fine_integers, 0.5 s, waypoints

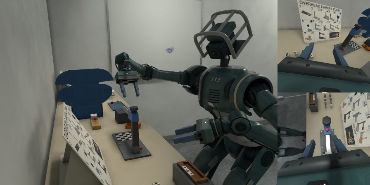R 502 -89 275, -2 61 -79, 99 11 6, 60. L 442 286 194, 81 -51 -30, -53 -85 0, 65. Base. Camera 802 963 526, -30 -93 -22, -95 31 -3
50236,-8887,27544,-17306,-19651,-6503,5955,44226,28596,19412,22137,-6410,16207,6500,0,0,0

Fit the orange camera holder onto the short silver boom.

45274,-22361,20778,-12628,-25295,-3915,6445,44201,28559,19377,22145,-6406,16202,6500,2,11,3
